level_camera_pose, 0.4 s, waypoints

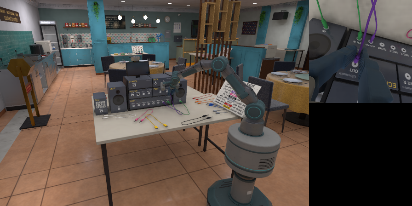R 139 558 1701, -16 80 58, -96 1 -28, 10. Base. Camera 1511, 0 36 93, 100 1 0
R535640675484580558404501472010 B500500500

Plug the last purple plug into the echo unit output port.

R533641680484580558404501472000
